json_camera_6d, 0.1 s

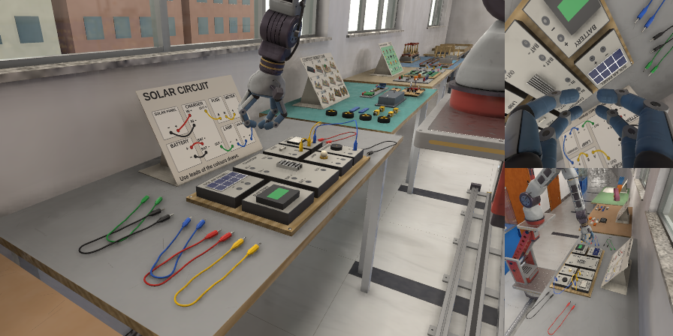R 12 -112 969, -21 85 49, -93 -3 -36, 22, tips 18 -20 131, 18 18 128, -18 18 147, -18 -18 146. Base. Camera 451, -1 -93 -37
{"arm": {"position": [0.012, -0.112, 0.969], "rotation": [0.292, 0.534, -0.794, -0.932, -0.027, -0.361], "gripper": 0.022, "thumb": [0.018, -0.020, 0.131], "index": [0.018, 0.018, 0.128], "middle": [-0.018, 0.018, 0.147], "ring": [-0.018, -0.018, 0.146]}, "base": [0.000, 0.000, 0.000]}

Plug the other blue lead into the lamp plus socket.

{"arm": {"position": [0.003, -0.106, 0.959], "rotation": [0.415, 0.489, -0.767, -0.874, -0.021, -0.486], "gripper": 0.022, "thumb": [0.018, -0.020, 0.130], "index": [0.018, 0.017, 0.128], "middle": [-0.018, 0.018, 0.147], "ring": [-0.018, -0.019, 0.147]}, "base": [0.000, 0.000, 0.000]}
